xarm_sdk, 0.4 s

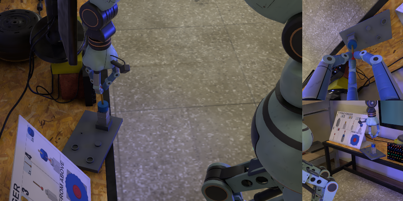R 473 -107 169, 3 0 -100, 83 56 2, 5, tips 0 -9 146, 10 6 146, -10 5 146. Camera 87 908 1102, 17 -72 -67, -97 -25 2
arm.set_servo_cartesian([473.4, -107.3, 169.1, 178.7, 1.1, 124.3])
arm.set_gripper_position(28)
arm.move_thumb(0.0, -8.8, 145.6)
arm.move_index(9.5, 5.7, 146.0)
arm.move_middle(-9.8, 5.1, 145.6)

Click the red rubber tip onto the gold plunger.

arm.set_servo_cartesian([473.4, -107.4, 158.5, 178.8, 1.0, 124.3])
arm.set_gripper_position(97)
arm.move_thumb(0.0, 11.2, 132.5)
arm.move_index(-17.5, -9.3, 124.9)
arm.move_middle(17.2, -8.9, 124.6)
